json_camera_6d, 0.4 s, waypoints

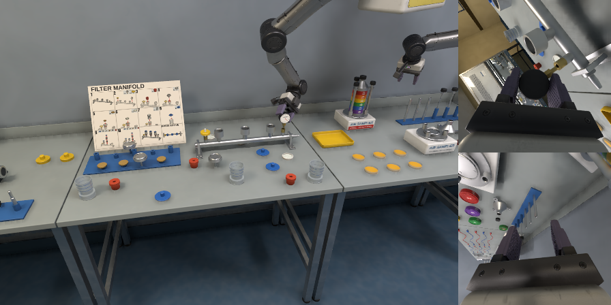R 817 -337 1398, 29 61 74, -74 -34 57, 53. L 249 -165 1395, -43 83 -34, 69 55 47, 49. Base. Camera 732, -1 -85 -52
{"right": {"position": [0.817, -0.337, 1.398], "rotation": [-0.601, 0.719, -0.351, -0.744, -0.342, 0.574], "gripper": 0.053}, "left": {"position": [0.249, -0.165, 1.395], "rotation": [-0.583, 0.033, 0.811, 0.687, 0.552, 0.472], "gripper": 0.049}, "base": [0.000, 0.000, 0.000]}

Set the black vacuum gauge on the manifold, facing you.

{"right": {"position": [0.817, -0.337, 1.398], "rotation": [-0.601, 0.718, -0.351, -0.744, -0.342, 0.574], "gripper": 0.053}, "left": {"position": [0.249, -0.163, 1.396], "rotation": [-0.583, 0.033, 0.812, 0.687, 0.553, 0.471], "gripper": 0.039}, "base": [0.000, 0.000, 0.000]}
